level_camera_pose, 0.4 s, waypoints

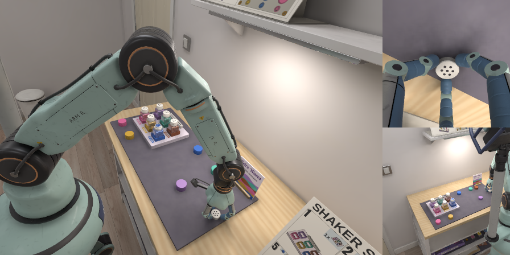R 151 661 394, 1 100 0, 79 -1 61, 33, tips 0 -20 146, 19 12 147, -26 15 147. Base. Camera 685, 6 60 80, 99 -10 0
R538665349501600500579499561033t500500500i500500500m500500500 B500500500

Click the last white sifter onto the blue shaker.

R538666348500600500579500561015t500508498i490494496m510495496
